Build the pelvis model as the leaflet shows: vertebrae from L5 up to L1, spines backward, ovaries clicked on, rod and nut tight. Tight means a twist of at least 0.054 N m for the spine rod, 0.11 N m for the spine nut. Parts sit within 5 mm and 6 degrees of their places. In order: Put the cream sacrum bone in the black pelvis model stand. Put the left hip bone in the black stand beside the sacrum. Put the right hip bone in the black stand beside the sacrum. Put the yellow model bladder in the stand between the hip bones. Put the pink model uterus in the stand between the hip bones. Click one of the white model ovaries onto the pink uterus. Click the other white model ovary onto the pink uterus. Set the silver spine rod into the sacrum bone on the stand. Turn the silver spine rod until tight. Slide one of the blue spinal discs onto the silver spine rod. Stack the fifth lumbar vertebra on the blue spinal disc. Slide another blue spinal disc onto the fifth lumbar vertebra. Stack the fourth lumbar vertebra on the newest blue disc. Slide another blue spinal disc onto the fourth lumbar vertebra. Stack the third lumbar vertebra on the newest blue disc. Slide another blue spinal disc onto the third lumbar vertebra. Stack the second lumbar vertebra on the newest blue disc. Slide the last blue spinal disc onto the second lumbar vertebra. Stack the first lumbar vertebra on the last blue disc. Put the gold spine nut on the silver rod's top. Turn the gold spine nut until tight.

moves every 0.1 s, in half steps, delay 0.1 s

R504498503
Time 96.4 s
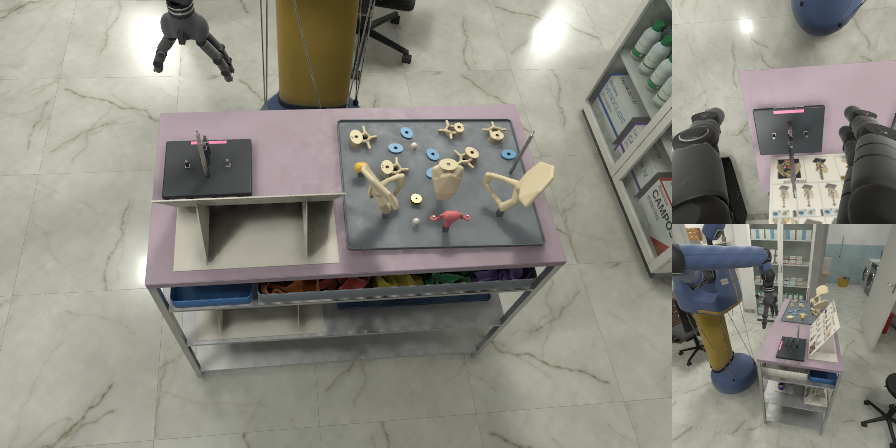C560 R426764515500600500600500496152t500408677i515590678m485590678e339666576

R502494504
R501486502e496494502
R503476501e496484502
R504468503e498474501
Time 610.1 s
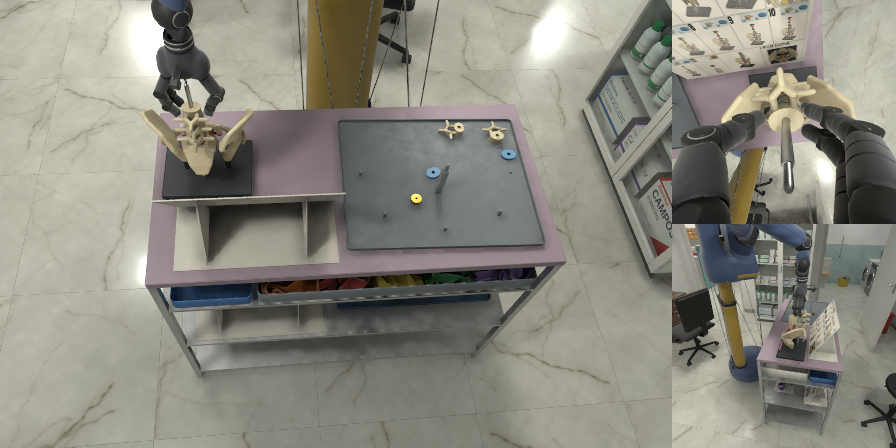C560 R434748468499600498401499512050t500464677i515536678m485536678e394609558

R502436499e500484518
R501412502e502478526
R502400504e505472527
R504404503500500500500e507470521
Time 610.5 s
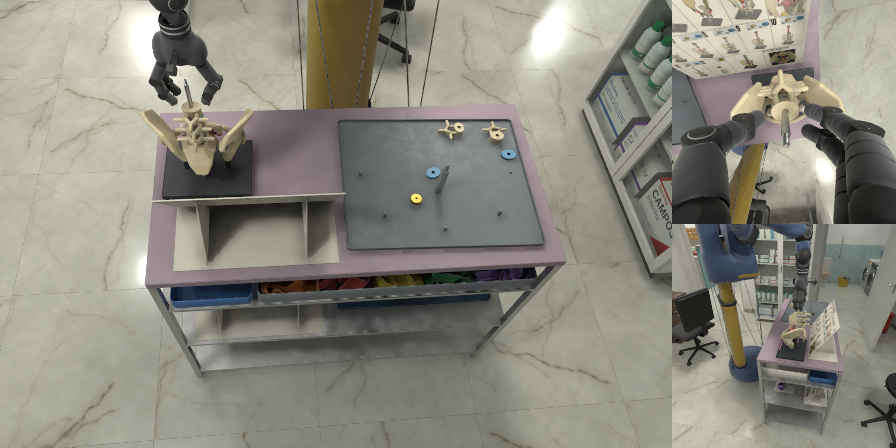C560 R433736468499600497401499512050t500464677i515536678m485536678e395605563

R504424500e507478510
R504452498
R504478498
hold
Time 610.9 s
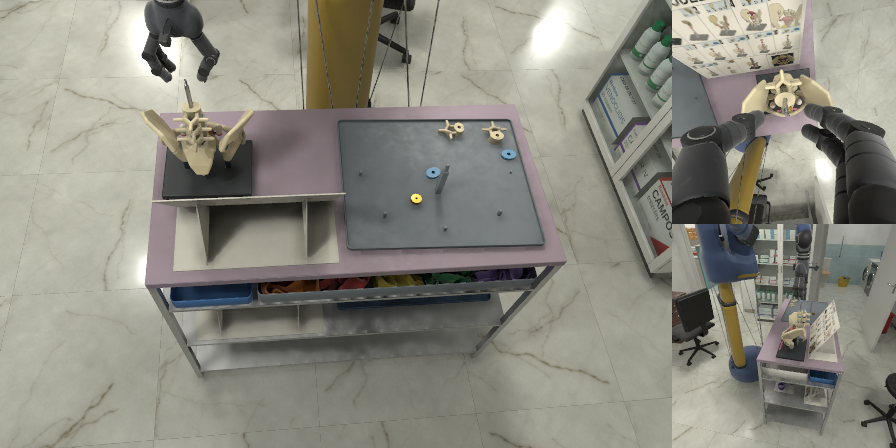C560 R434720468499600497401499512050t500464677i515536678m485536678e396600567

hold
hold
Rt500499500m500500501
Rt500492503i500508503m500508503
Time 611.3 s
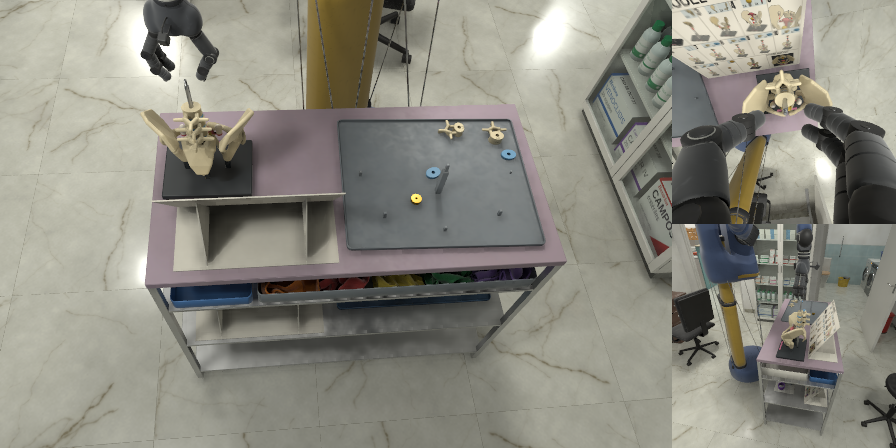C560 R434719468499600497401499512050t500463677i515536678m485536678e396599567

Rt500477505i500524504m500520504
Rt500457502i500543502m500540502
Rt500454498i500544498m500542499
Rt500467495i500528496
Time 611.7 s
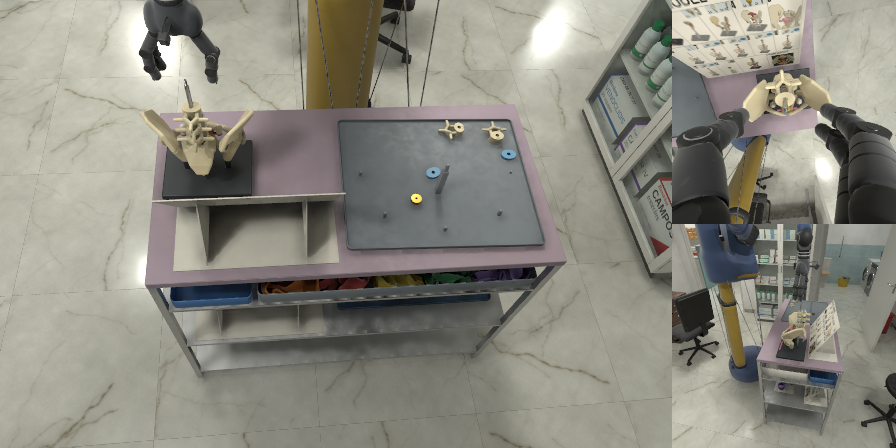C560 R434719468499600497401499512128t500423681i515575682m485572682e396599567

Rt500485496i500515496m500518496
Ri500507498
hold
R503494501t500503499i500496499m500497499
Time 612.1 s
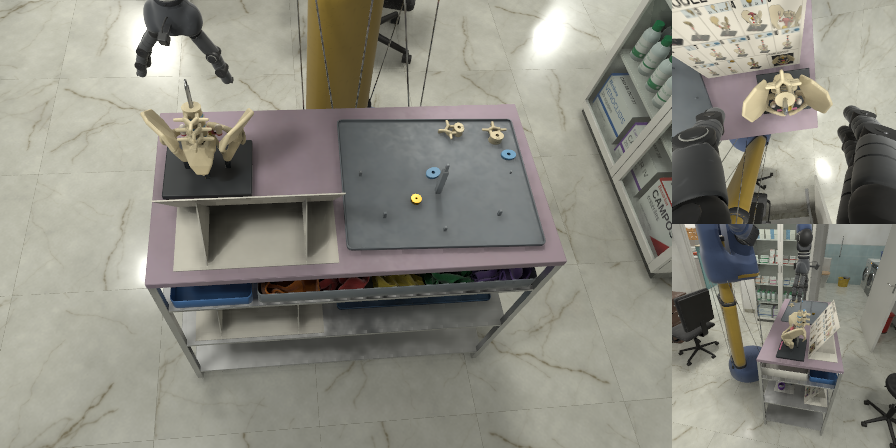C560 R434719468499600497401499512152t500409677i515591678m485589678e396599567

R506484503t500511500i500488500m500489500
R513472507502498499500t500511500i500489500m500488500
R536468517504494498500t500511500i500489500m500489500e519460492
R561474526504490498500t500508500i500489500m500489500e524450490
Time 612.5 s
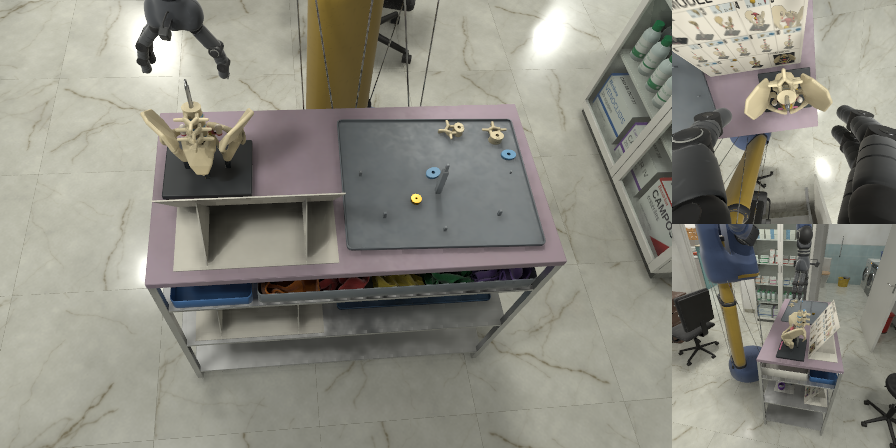C560 R437715469500600498401500510134t500421677i515577678m485576678e398595568

R585496532505490497500t500506500i500489500m500489500
R598520532506490494500t500505500i500489500m500489500
R602536525506490494500t500506500i500489500m500489500
R599546520504490495500t500507499i500489500m500489500e496536437
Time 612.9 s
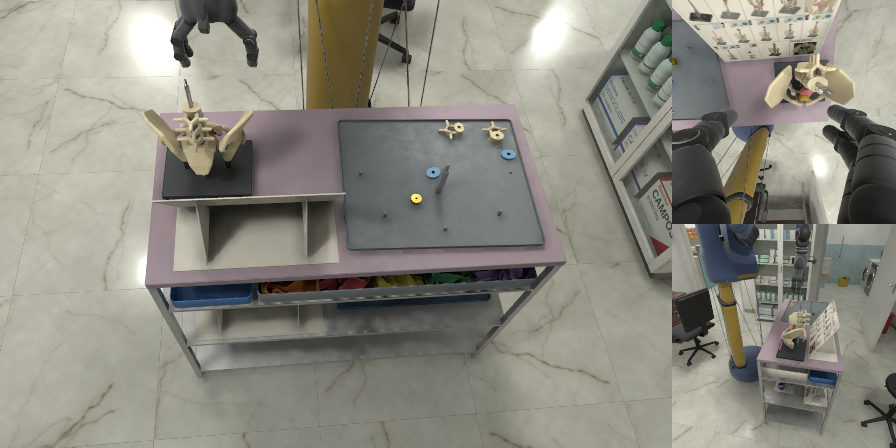C560 R456718476502600502400502503112t500429677i515564678m485563678e400593561

R601552515504490495500t500508499i500489500m500489500e496544425
R600552513504490495500t500508500i500489500m500489500e499546421
R595554513503490496500t500509500i500488498m500489497e504548418
R591556513503490496500t500509500i500488493m500488492e508550417
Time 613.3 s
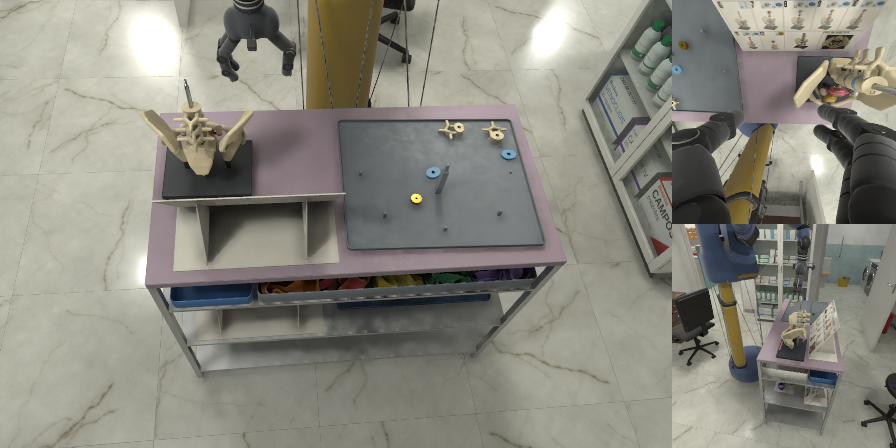C560 R474728479504600505400504496092t500437677i515552678m485551678e400600549

R590558507501492497500t500510499i500488487m500488486e513556409
R592562503501492497500t500509500i500495493m500495493
R589566505501490497500t500511495i500496493m500496493
R586566509499490498500t500512489i500497494m500497495
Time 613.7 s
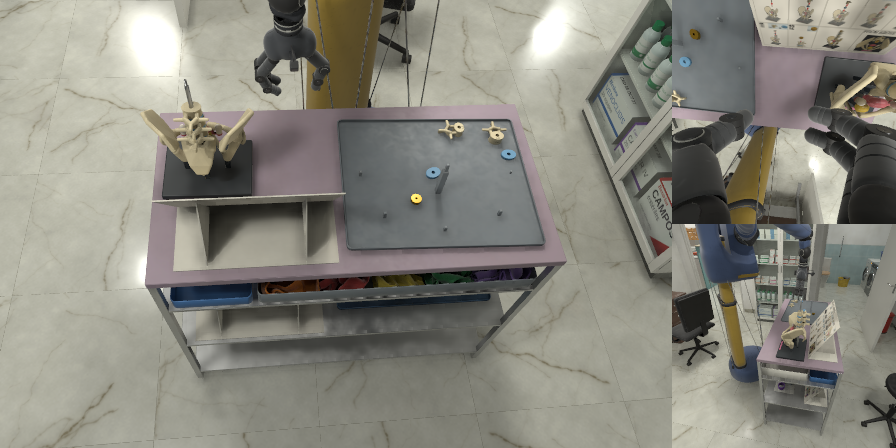C560 R496744481505600507401506488065t500451676i515539667m485538667e405616524

R587566506499490498500t500512485
R587562502500490500500t500508495i500499499m500499499
R586564500500490500500t500502502i500497498m500497498
R587566502497490499500t500498502i500500499m500500499
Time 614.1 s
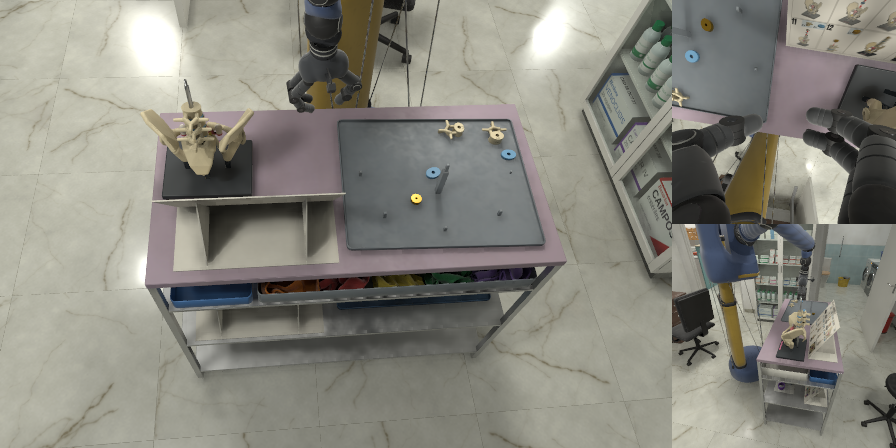C560 R515759481504600507402506481050t500463666i515535663m485535662e414635502

R584566501497490499500t500501495i500501500m500501500
R581564503497490499500t500502497i500499499m500499499
R585564502497490499500t500501496i500501500m500501500
R587560502496490500500t500500498
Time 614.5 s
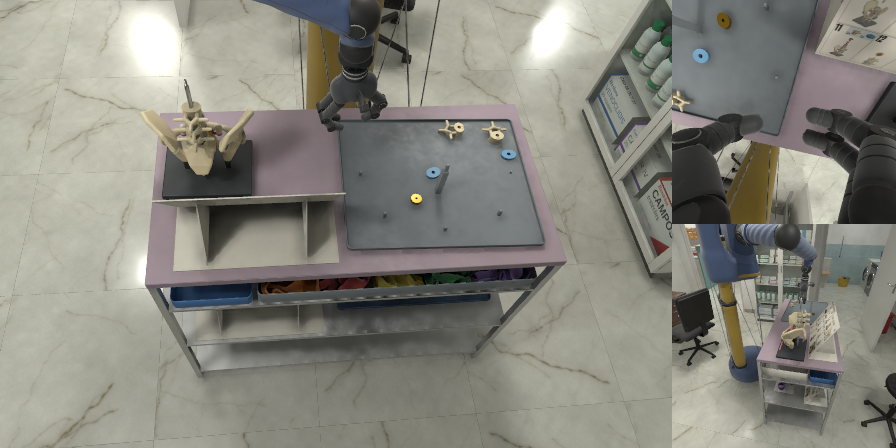C560 R533774480505600507404506474048t500463663i515534661m485534661e427656486

R590558500496490502500t500500497e576598439
R589558498496490502500e579590444
R591554497496490500500
R593552500496490500500
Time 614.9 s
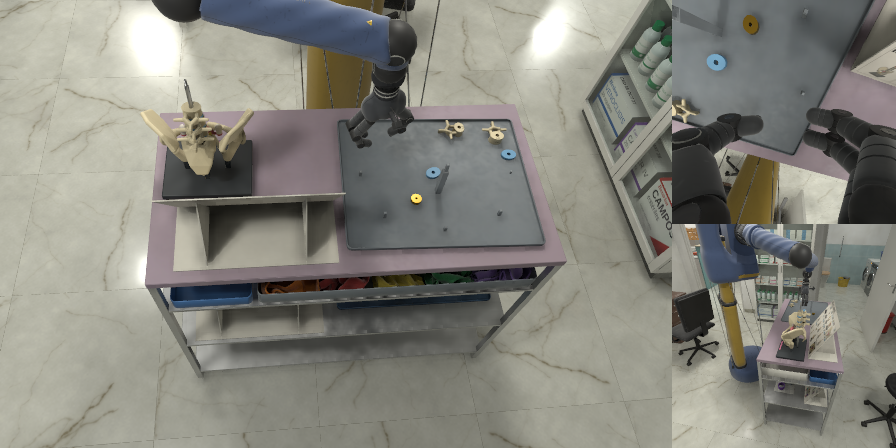C560 R549785480503600506406505467049t500464660i515536661m485535661e440672476

R593548500495488503500
R590546500495488503500
R593548500495488503500
R596548501494488501500e598542466
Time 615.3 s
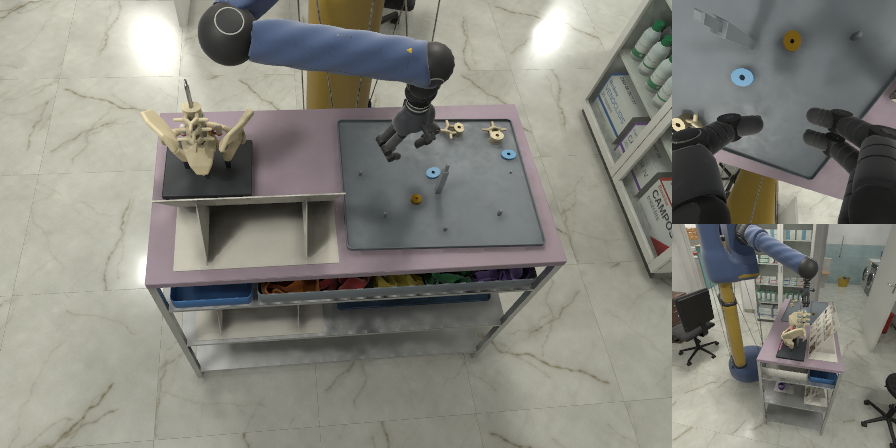C560 R572798479501600503409503458049t500464660i515536661m485535661e466695466

R594542498494488501500e603508459
R583534494494488501500e596486458
R560524498496490502500e570486470
R534514500498492501500e539490484
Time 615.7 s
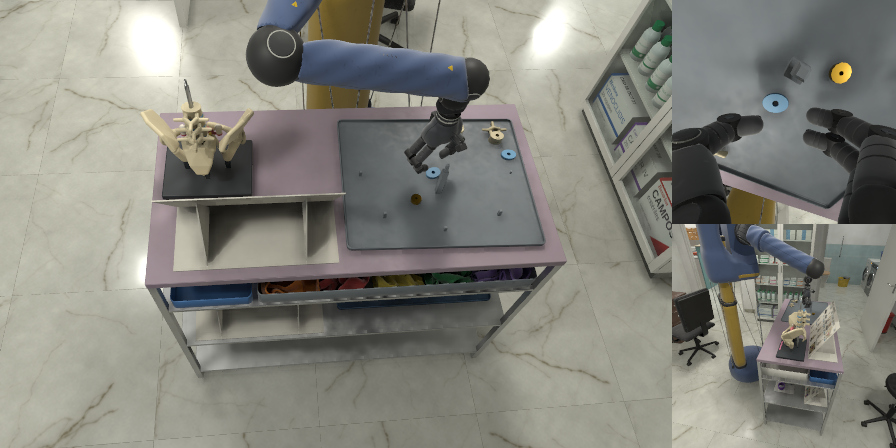C560 R590807478499600500413500450049t500464660i515536661m485535661e488695458

R514504501
hold
hold
hold
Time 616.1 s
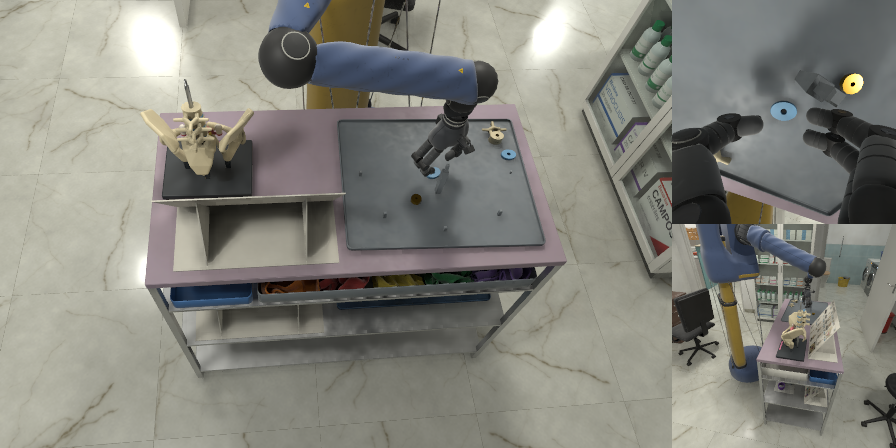C560 R591808478500600500414500449049t500464660i515536661m485535661e490694457

hold
hold
R498498505
R497498506
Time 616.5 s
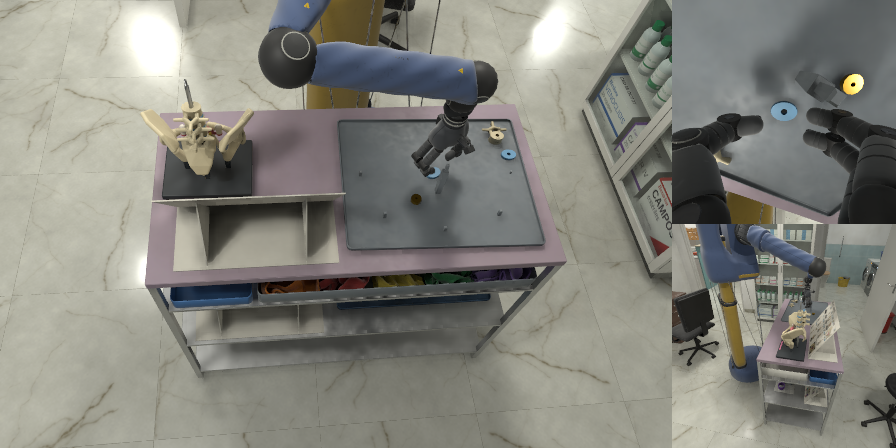C560 R592808478500600500414500449049t500464660i515536661m485535661e490695457

hold
hold
hold
R502512504e501492497
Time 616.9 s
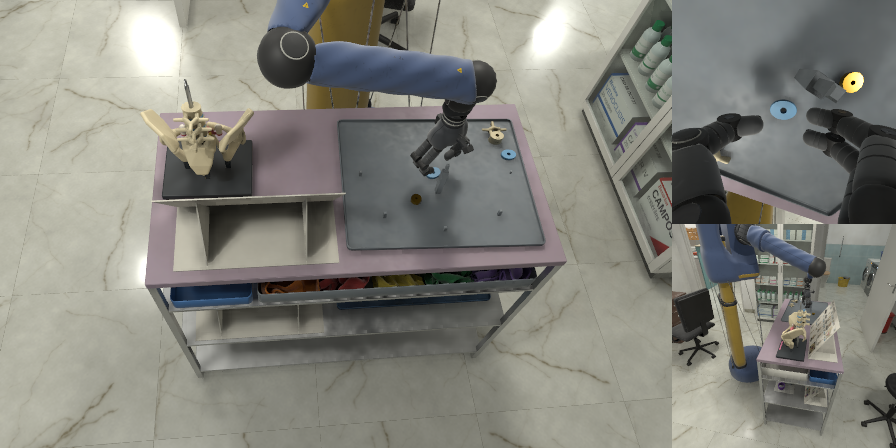C560 R591808478500600500414500449049t500464660i515536661m485535661e490695457

R503530505e508490494
R503546505e508504498
R502554504e503520505
R500544504499502498500e499520507
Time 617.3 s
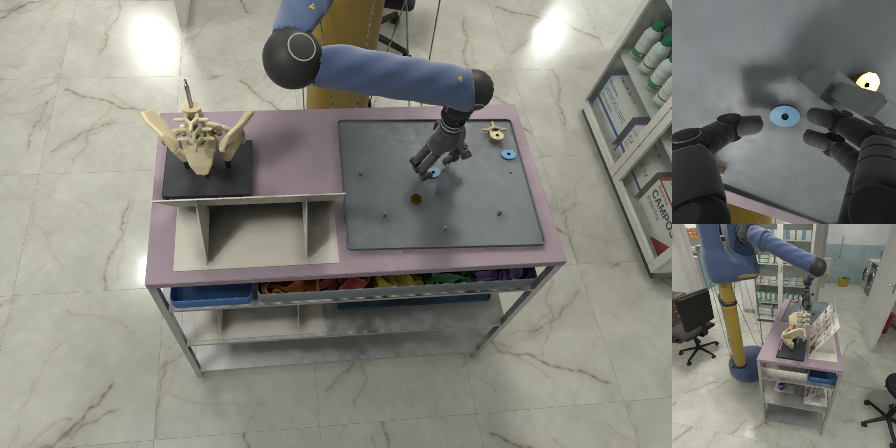C560 R592817479499600500414500449049t500464660i515536661m485535661e493696457

R499528503
R500512504
R500502504
Rt500505499i500495499m500495499
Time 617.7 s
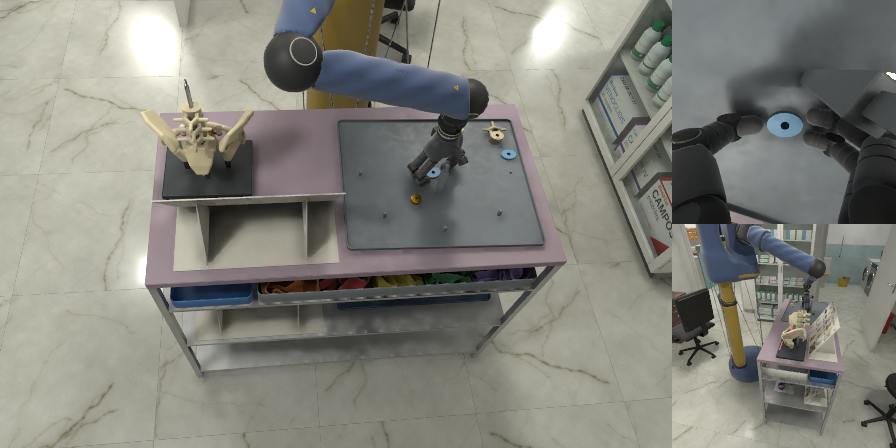C560 R591821479500600499414500449049t500464660i515535661m485535661e493697457

hold
hold
Rt500506500i500495500m500495500
hold
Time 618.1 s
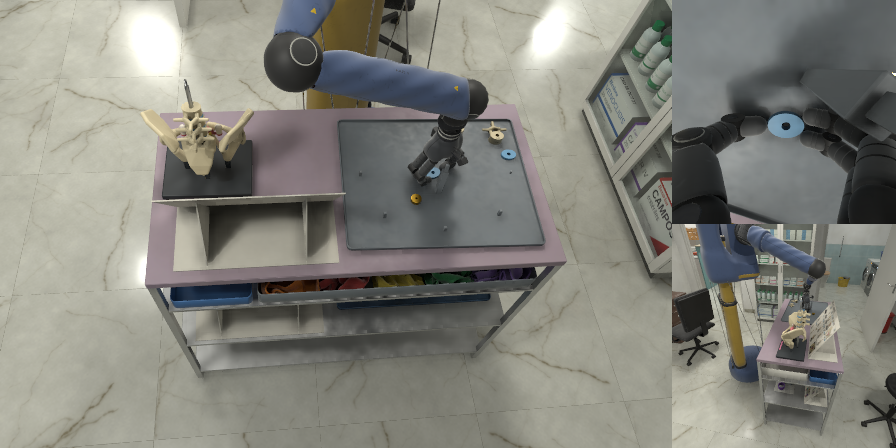C560 R591821479500600500414500449039t500469659i515530659m485530659e493697457

Rt500499500i500496501m500501501
Rt500500499i500499500m500499500
Rt500503498i500498499m500497499
Rt500507497i500497498m500495498
Rt500507497i500496498
Rt500507498i500495499m500494499
hold
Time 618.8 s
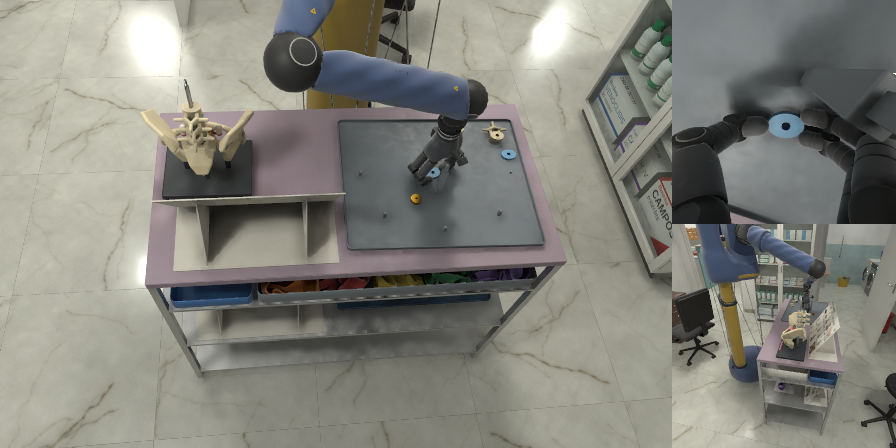C560 R591821479500600500414500449035t500471658i515528659m485529659e493697457

hold
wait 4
R500490504
R502480504
R504468503
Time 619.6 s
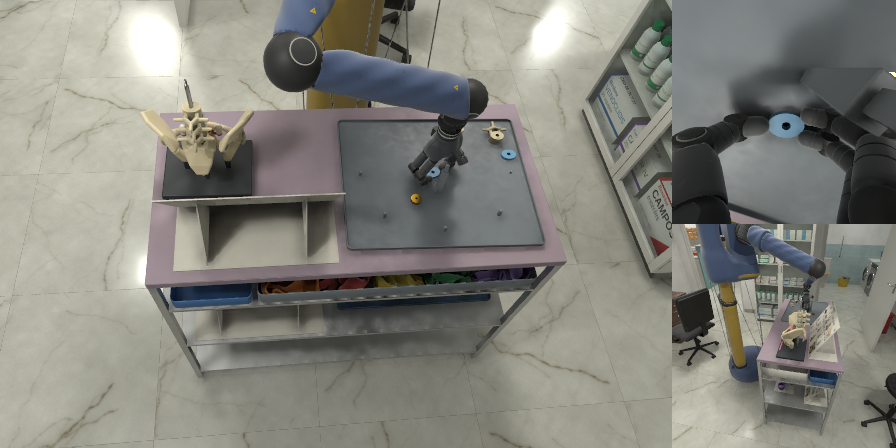C560 R592820479500600500414500449035t500471658i515528660m485529660e492697457

R502460504
R502464504
R502474504
R501486502
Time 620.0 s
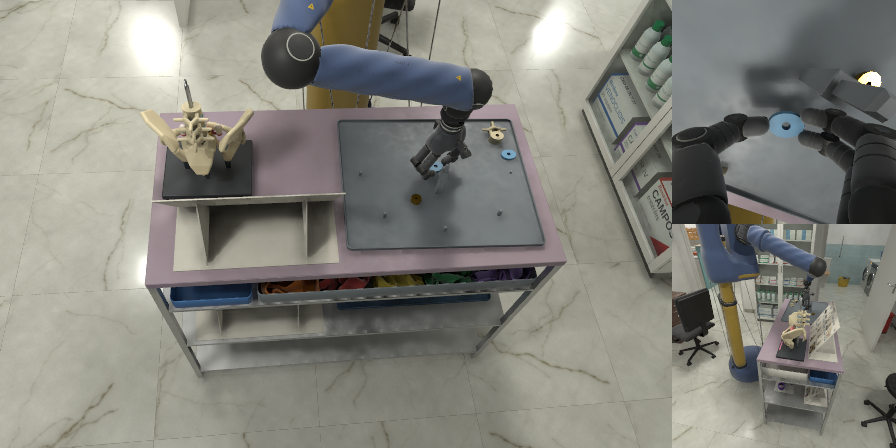C560 R592813479501600500414500449035t500471658i515528660m485529660e492694457

hold
R501496502
hold
R499494503
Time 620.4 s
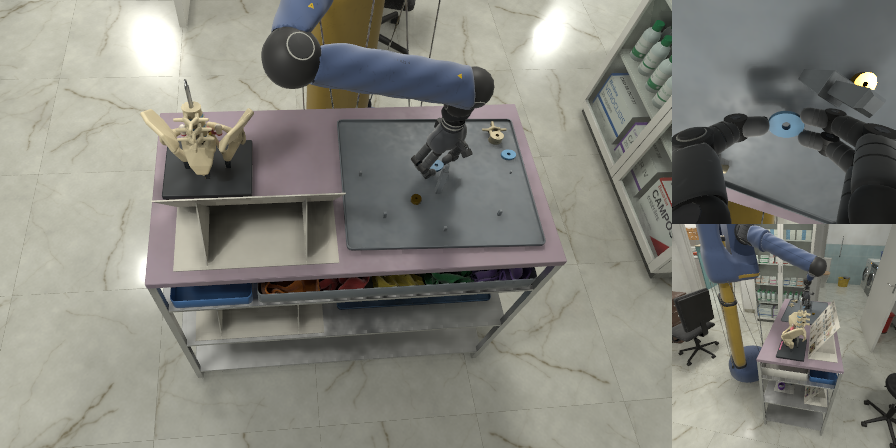C560 R592813479500600500414500449035t500471658i515528660m485529660e492694456

R493486504
R483472502500502500500e482468496
R459456499500506500500e460444496
R434444499500508500500e430444508
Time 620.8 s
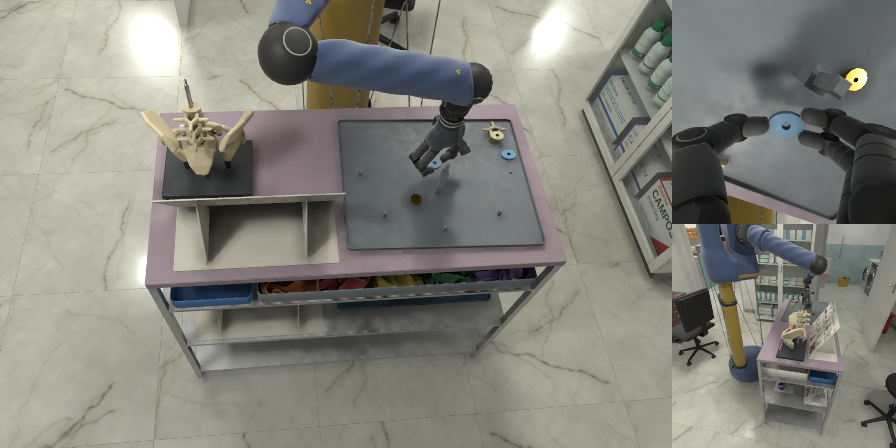C560 R589809479500600500413500450035t500471658i515528660m485529660e490691456

R412438501500508500500e405448521
R406438502500506500500
R407438500500508500500
R410440498500508500500
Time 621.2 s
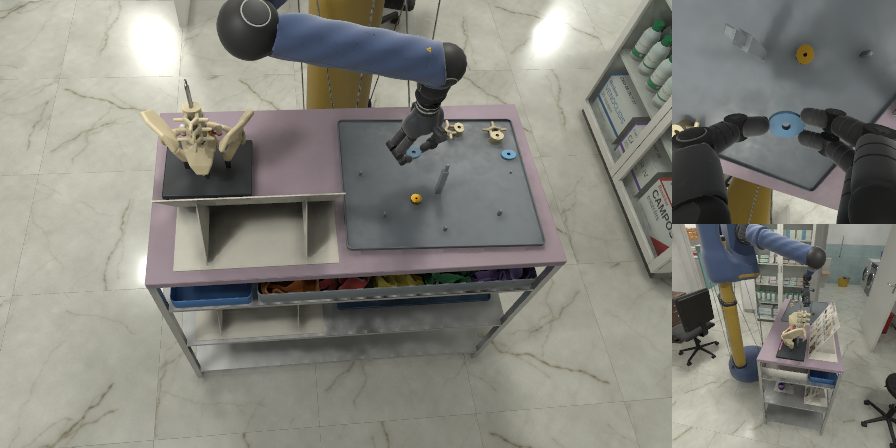C560 R568795478501600499410501456035t500471658i515528660m485529660e467676461

R410440496500506500500
R406440498503506501500
R403436497503508501500
R402434498501508502500
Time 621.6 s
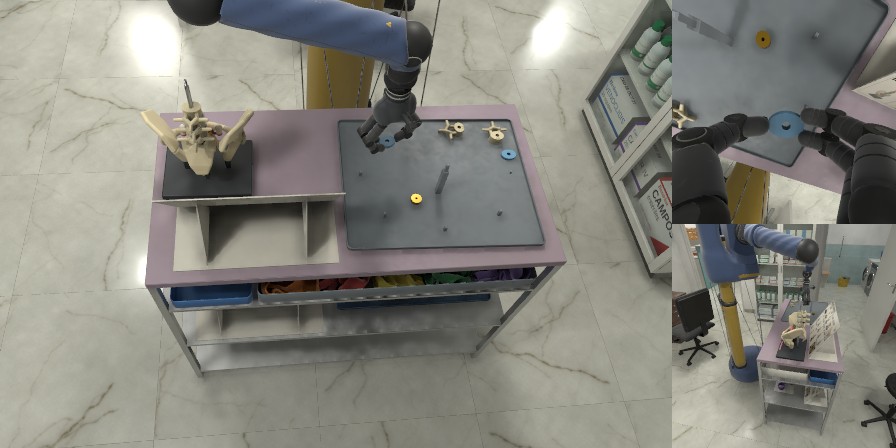C560 R548782476502600499408501461035t500471658i515528660m485529660e444665473

R404434499500506500500
R408434501500506500500
R411434499501508502500t500505499i500494498m500494497
R414436496501508502500
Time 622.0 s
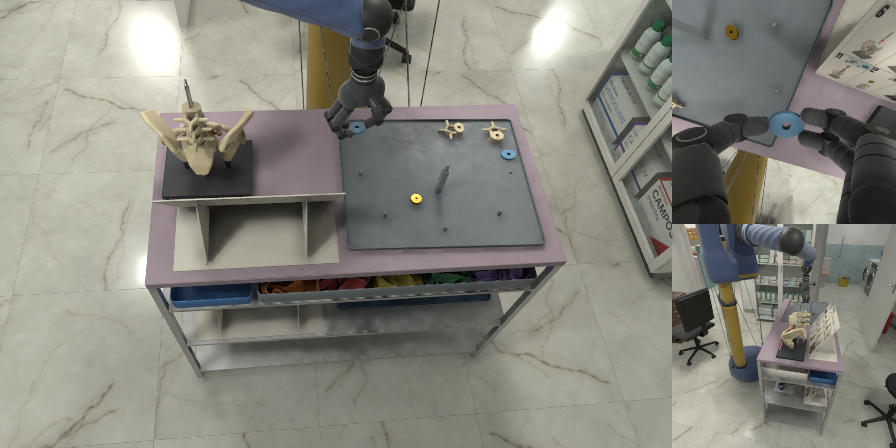C560 R528768475502600499406502466035t500471658i515528660m485529660e424654489

R410434493501508502500
R405432496501506502500
R403434497501506502500
R404436499501508502500e438470601
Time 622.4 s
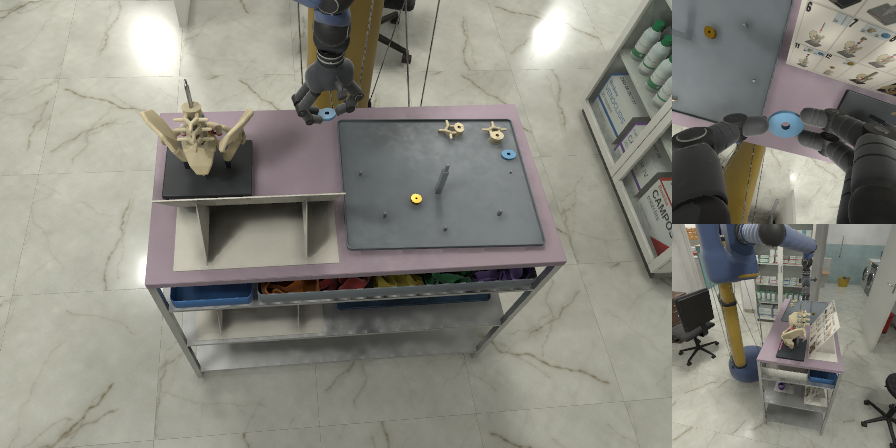C560 R507754473502600499404501471035t500470659i515528660m485528660e408644510

R405436500501508502500e446474599
R404440503501508502500e450474601
R404444499499508503500e459472594
R403448497499508503500e465478591
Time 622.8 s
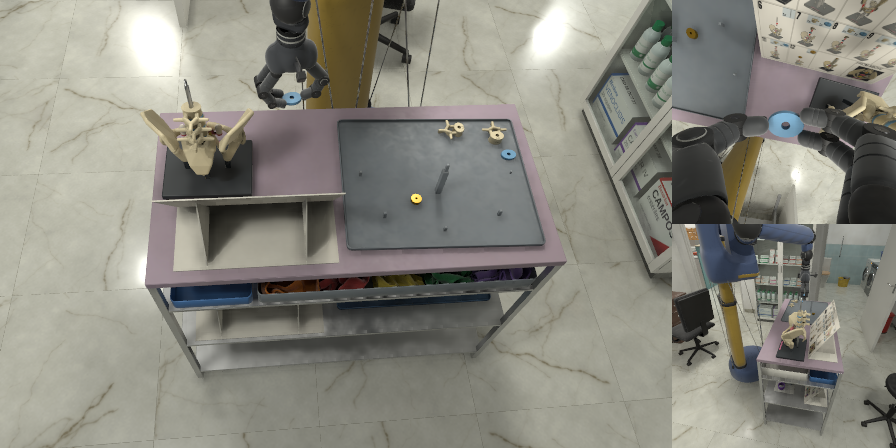C560 R486741473501600499403501477035t500470659i515528660m485528660e397639531

R403444492501508502500e471466586
R403444492501508502500e480454578
R402446495502508504500e484452572
R402450498500508504500e490456566
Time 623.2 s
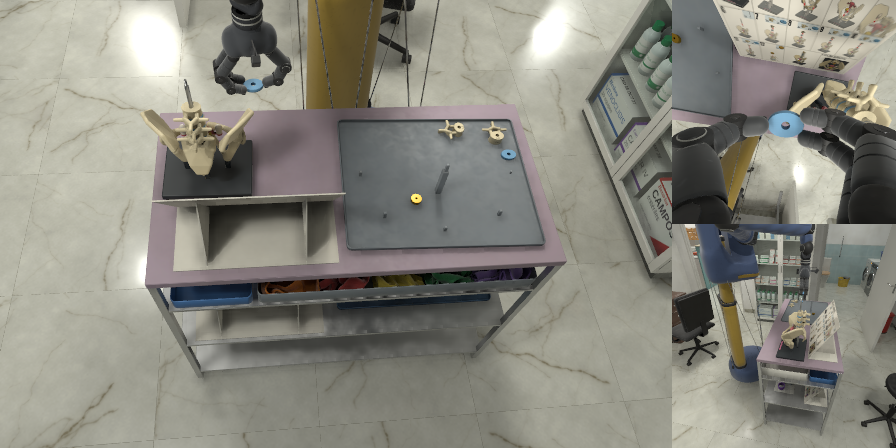C560 R467731471501600499402501482035t500470659i515528660m485528660e392632545

R400454494499508503500e495460559
R400460490499510503500e498462551
R400470492501510502500e499470541
R411482495500508504500e499480532
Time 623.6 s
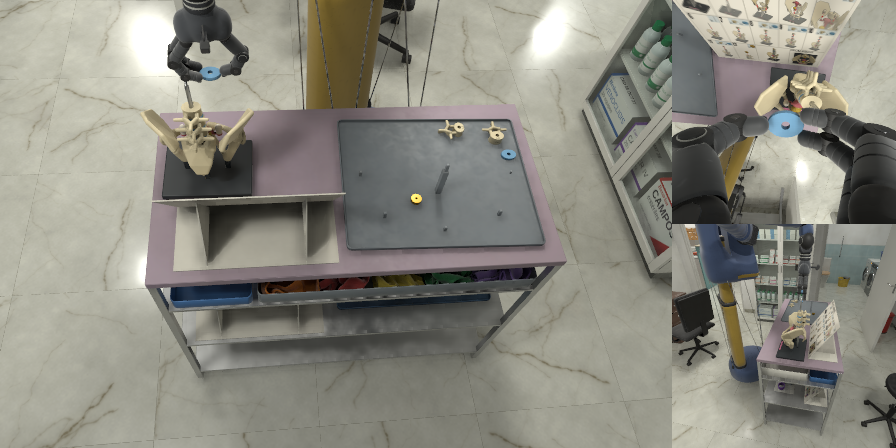C560 R445722469499600500401499489035t500470659i515528660m485528660e390623559

R440498498500508504500e500482518
R471510497499506503500e504482503
R492508498e503490496
Re502498495
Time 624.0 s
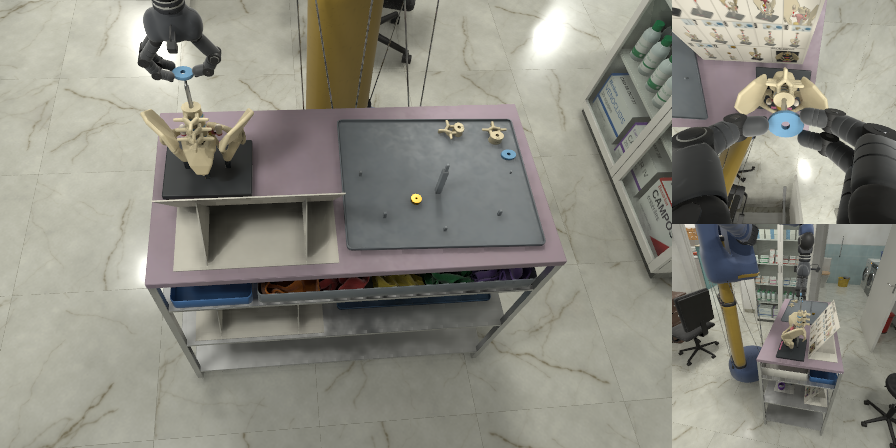C560 R433723467498600500400498493035t500470659i515528660m485528660e390618565

R504498503
hold
hold
hold
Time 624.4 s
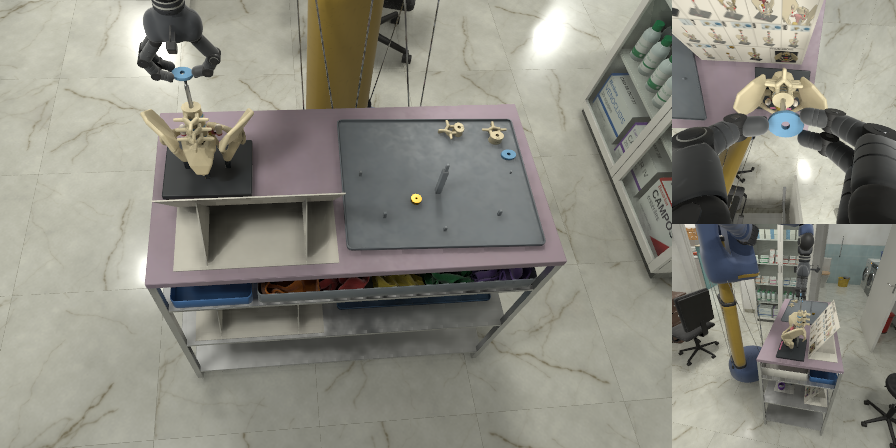C560 R433723468498600500400498493035t500470659i515528660m485528660e390618565

R506498499
R507498496
hold
hold
hold
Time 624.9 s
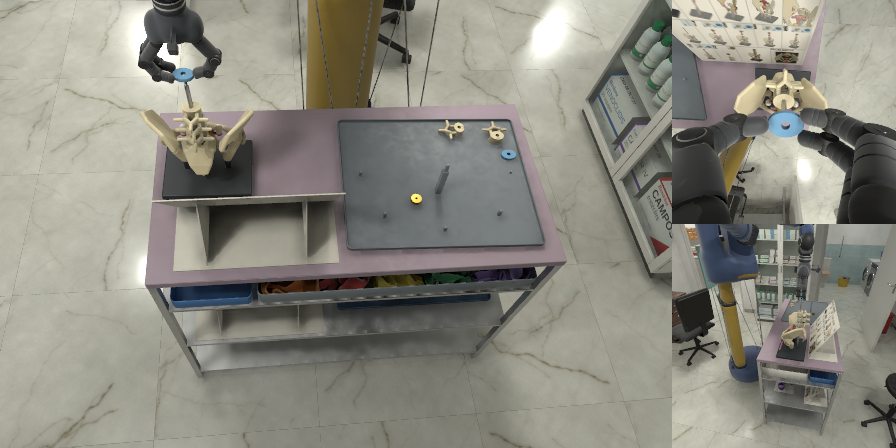C560 R433723467498600500400498493035t500470659i515528660m485528660e390618564

R502504504e502494495
R504510503499500498500e504484495
R503514501e505482497
R503516501499500498500e506482494
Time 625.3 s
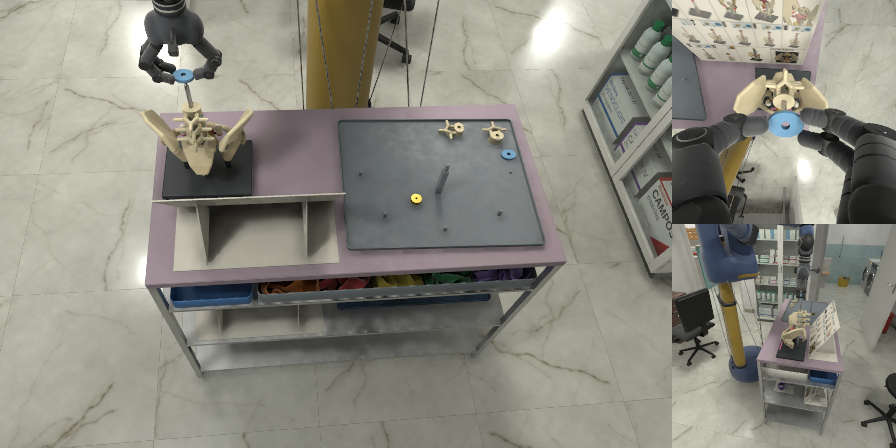C560 R433725467499600499400499493035t500470659i515528660m485528660e391615564

R503518501499500498500e504484495
R503516501e504484495
R504516503497500499500e506484494
R504512503e506482494
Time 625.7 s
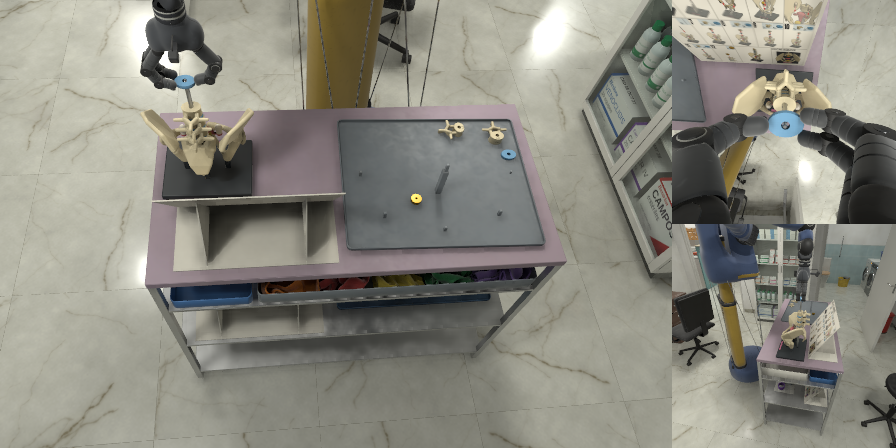C560 R433729467499600499400499493035t500470659i515528660m485528659e393611564

R504506503
hold
hold
hold
